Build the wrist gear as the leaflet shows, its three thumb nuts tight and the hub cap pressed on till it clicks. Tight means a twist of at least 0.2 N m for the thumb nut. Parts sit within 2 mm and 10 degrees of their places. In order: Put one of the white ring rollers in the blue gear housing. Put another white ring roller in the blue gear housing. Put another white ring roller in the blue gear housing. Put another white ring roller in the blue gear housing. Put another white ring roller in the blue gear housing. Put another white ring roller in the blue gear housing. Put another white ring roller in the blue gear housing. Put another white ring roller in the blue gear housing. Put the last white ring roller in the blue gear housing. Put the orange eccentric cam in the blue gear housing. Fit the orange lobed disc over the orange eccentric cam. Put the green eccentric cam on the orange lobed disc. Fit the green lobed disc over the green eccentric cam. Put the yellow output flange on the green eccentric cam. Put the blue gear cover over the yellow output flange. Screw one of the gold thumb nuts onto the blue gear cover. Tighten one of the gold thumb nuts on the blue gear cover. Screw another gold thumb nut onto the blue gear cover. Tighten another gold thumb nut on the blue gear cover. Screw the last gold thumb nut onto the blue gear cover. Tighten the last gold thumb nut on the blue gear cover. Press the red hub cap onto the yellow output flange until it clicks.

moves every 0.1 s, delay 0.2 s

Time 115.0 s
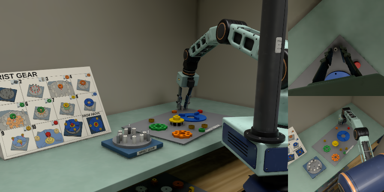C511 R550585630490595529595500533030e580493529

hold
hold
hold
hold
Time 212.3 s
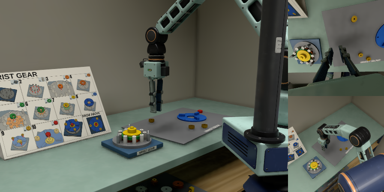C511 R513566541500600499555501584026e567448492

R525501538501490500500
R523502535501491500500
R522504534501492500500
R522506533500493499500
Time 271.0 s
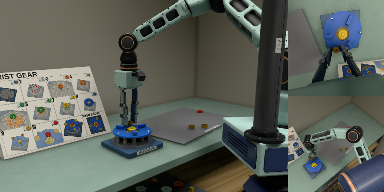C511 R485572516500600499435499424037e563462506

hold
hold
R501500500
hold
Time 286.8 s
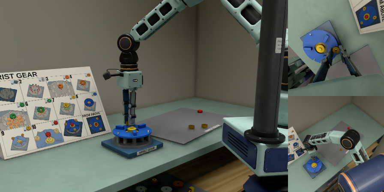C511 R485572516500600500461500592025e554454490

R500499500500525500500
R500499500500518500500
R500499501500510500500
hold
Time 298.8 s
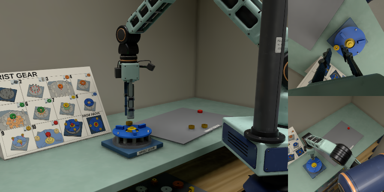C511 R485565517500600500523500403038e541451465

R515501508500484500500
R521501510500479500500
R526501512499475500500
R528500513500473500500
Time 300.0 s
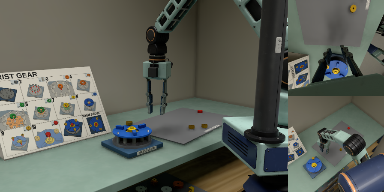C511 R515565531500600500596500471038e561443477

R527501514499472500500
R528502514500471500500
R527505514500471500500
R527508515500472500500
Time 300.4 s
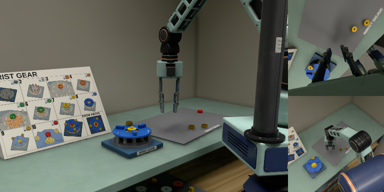C511 R527565538500600500599500514038e568441482

R528511516500472499500
R528513514500472499500
R526514513500473500500
R523515513500475500500
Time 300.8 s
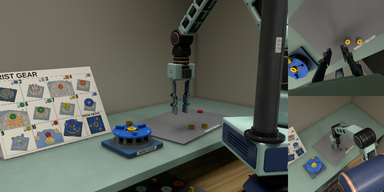C511 R538569543500600500586500550038e573442486

R517515510500481500500e505506511
R511516506500487500500
R505515502
R502515501501498500500
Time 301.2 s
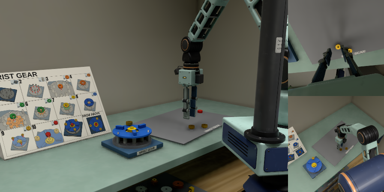C511 R548575549500600499562501578038e577445493

R501514500
R501512500
R500510500
R499508500
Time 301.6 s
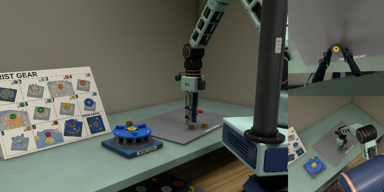C511 R549582549500600500557500582038e576447496

R499505500
R500503500
R500501501
R500500501500500500483
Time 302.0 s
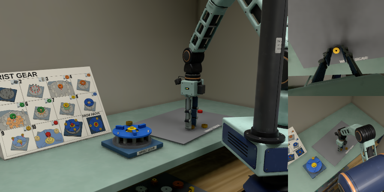C511 R549586549500600500558500582038e575449498

R500500500
hold
hold
hold
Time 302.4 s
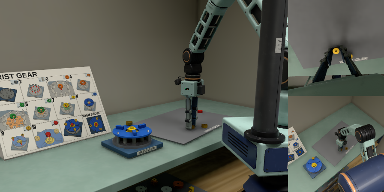C511 R549586550500600500558500582025e575449498

R500500500500500500495
hold
hold
R500497500500499500500
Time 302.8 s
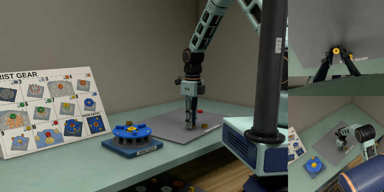C511 R549586550500600500558500582024e575449498

R500492499500496500500
R500486498500491500500
R498481496500487500500
R492478493499481500500
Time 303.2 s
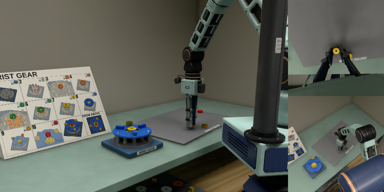C511 R549582549500600500552500586024e577448496

R486478490499475500500
R482480487500471500500
R479481484500468500500
R478482482500467500500
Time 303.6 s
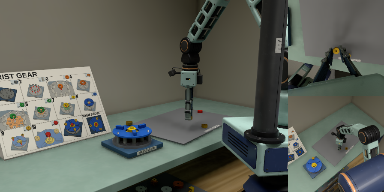C511 R545574546500600500524500597024e579444493

R478484482500467500500
R478490482499468500500
R477495482499467500500
R476499481499467500500
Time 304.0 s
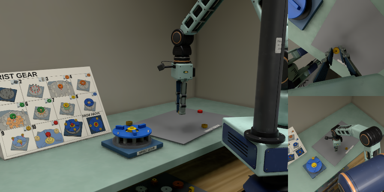C511 R535567538500600500474500597024e580441488

R476499480500467501500
R476499480500467501500
R476499480500467501500
R476500480500467500500
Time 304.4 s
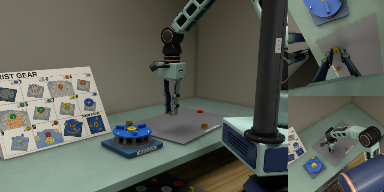C511 R525566530500600500430500572024e579441487

R476500480500467500500
R475501480500467500500
R474501480499467501500
R474500479499467501500
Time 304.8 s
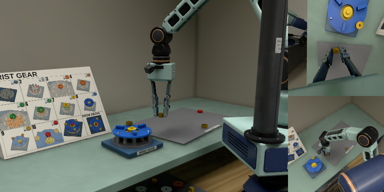C511 R514566521500600500404500528024e576442488

R476499479500468500500
R476498479500468501500
R477499480500467501500
R477499481500466500500
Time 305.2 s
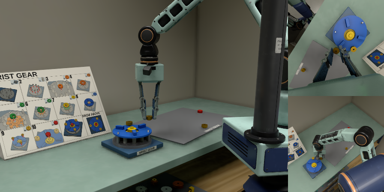C511 R503566511500600500402500478024e572445491

R477499482500468500500e486508504
R477500481500468501500
R477501481500467501500
R477501482500467500500
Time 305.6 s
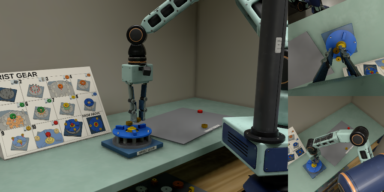C511 R492565503500600500426500433024e567449493

R476500483500468501500
R479502484500472501500
R484504486500478500500
R490506491500486500500
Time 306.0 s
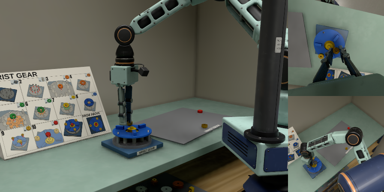C511 R482566495500600500467500406024e561454496

R495507495500493501500
R499506498
R500504499
R500502500500500500500
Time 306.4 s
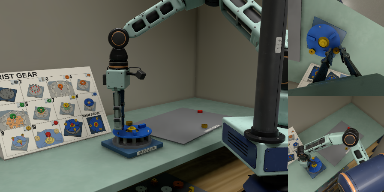C511 R478569491500600500485500401024e556458497

R500500500
hold
hold
hold
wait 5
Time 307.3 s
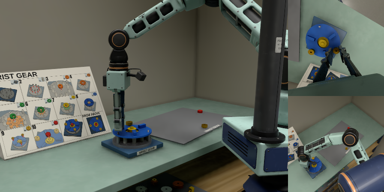C511 R478569491500600500485500401024e556458497

R499500499
R499501499
R500502499
R500503499
R500503498
R500503499
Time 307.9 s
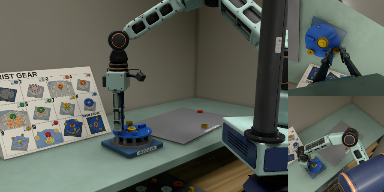C511 R478570491500600500485500401024e556459497

R499503500
hold
hold
R500500499
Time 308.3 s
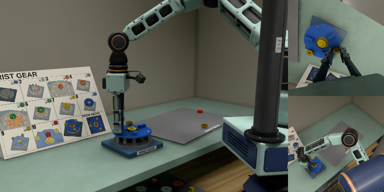C511 R478571491500600500485500401024e555459498

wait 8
R500501499499507500500
R499501499499517500500
R499501499500528499500
R499502499500535499500
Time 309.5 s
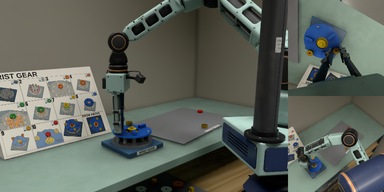C511 R478571491500600500481500402024e555459497

R499502499500538500500
R499502499500540500500
R499502499500540500500
R499502499500539500500
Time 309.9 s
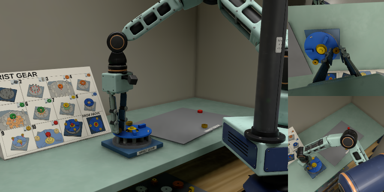C511 R478571490500600500437500423024e553457493

R499502499500539500500
R499502499500539500500
R499502499500540500500
R498502499500540500500
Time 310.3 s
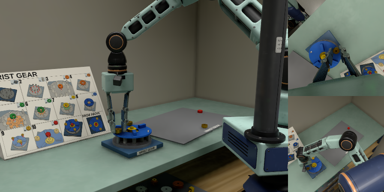C511 R477571490500600500404500472024e551454488

R498502500500539499500
R499502500500539500500
R499502500500539500500
R499502500500540500500
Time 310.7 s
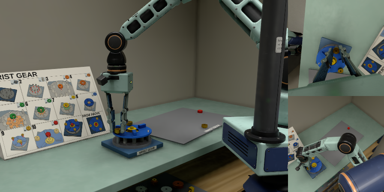C511 R477571490500600500405500532024e549453483

R499502500500540500500
R500502500500540499500
R500502501500540499500
R500502501500540500500
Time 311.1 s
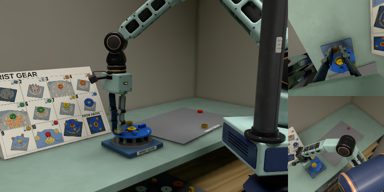C511 R476571491500600500440500580024e548451478

R500502501500540500500
R500502501500539500500
R500502501500540500500
R500502501500540499500
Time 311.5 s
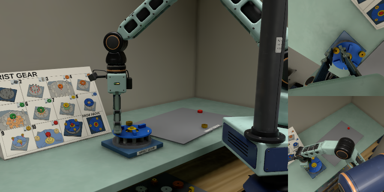C511 R476571491500600500496500600024e546451473

R500502501500539499500
R501502500500540500500
R501502500500540500500
R501502500500539500500e495501485
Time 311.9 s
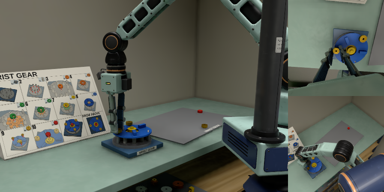C511 R476571491500600499560500580024e544450468

R501502500500540500500
R501501499500539499500
R501501499500539499500
R501501499500540500500
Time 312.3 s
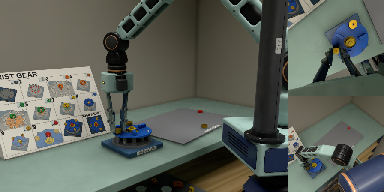C511 R477571492500600499595500532024e542450462

R501501499500539500500
R501501499500539499500
R501501498500539499500
R501501498500540500500
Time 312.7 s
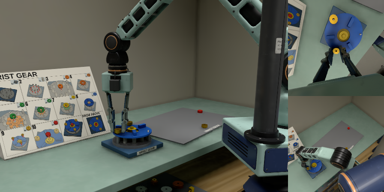C511 R477571492500600499598500480024e541450459

R501501498500540500500
R501502498500539499500
R501502499500538499500
R501502499500539499500
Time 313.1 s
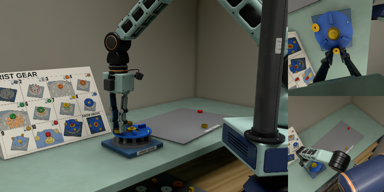C511 R478571491499600500569500427024e539451454

R501501499500540500500
R501501499500539500500
R500501499500539499500
R500501499500538499500
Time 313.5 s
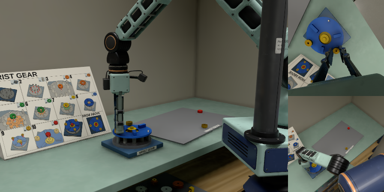C511 R478571491499600500516500401024e537452449

R500501499500531500500
R500501499500522500500
R500501500500512500500
R500501500
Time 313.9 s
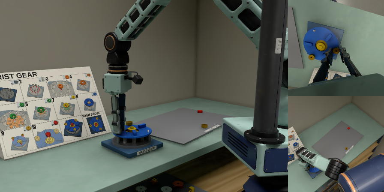C511 R478571491500600500462500408024e535454444

hold
hold
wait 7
R500501500500499500515
R500501500500499500512
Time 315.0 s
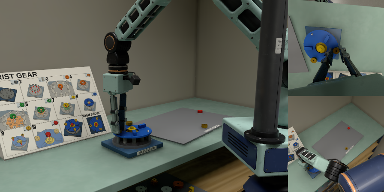C511 R478571491500600500452500412024e535454443

hold
hold
R500500501500497500500
R498500501500489500500
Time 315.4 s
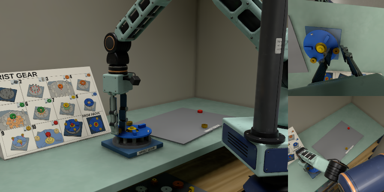C511 R478572490500600500453500412037e535454443

R497499501500479500500
R498500500500468500500
R500500501500459500500
R500500500500453500500
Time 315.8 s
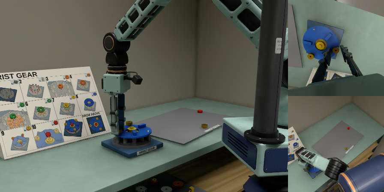C511 R477571491500600500475500403037e535454445

R500500500500450500500
R500500500500448500500e504496512
R500500500500447500500
R500499500499448500500
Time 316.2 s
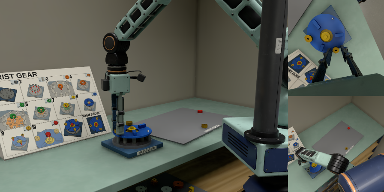C511 R477572491500600500545500411037e538452451

R501499500499448500500
R500500500500449500500
R500500499500449500500
R500500500500448500500
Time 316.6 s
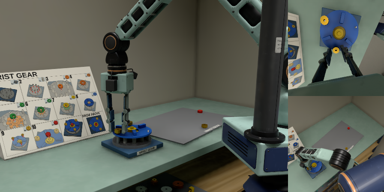C511 R477571491500600500595500470037e540450457

R501500501500448500500
R500500500499447500500
R500500500499448500500
R501500501500449500500
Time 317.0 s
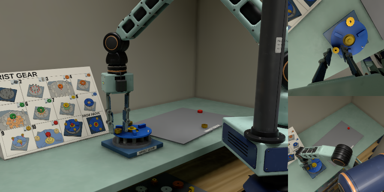C511 R477571491500600500583500556037e543450465

R501500500500448500500
R500500500500448500500
R500501500500448500500
R500501500499448500500
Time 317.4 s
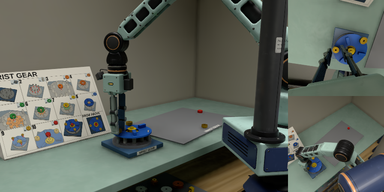C511 R477571491500600500518500598037e546450471

R500500500499448500500e504503512
R499500500500448500500
R500501499500448500500
R500501500500448500500
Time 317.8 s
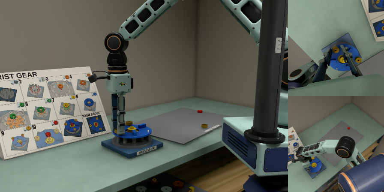C511 R477571491500600500451500587037e547451476

R500500501500448500500
R499500500500448500500
R499500500499448500500
R500500500499448500500
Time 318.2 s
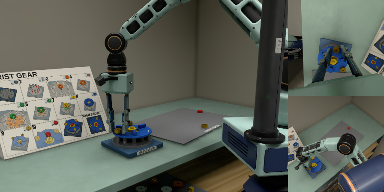C511 R477572491500600500401500516037e550453484

R500500500500449501500
R500501500500448501500
R500500500500448500500
R500500500500448500500
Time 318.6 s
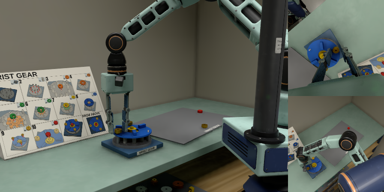C511 R477572491500600500414500449037e552455489

R500500500500454500500
R501500500500464500500
R500500500500476500500
R500500500500490500500
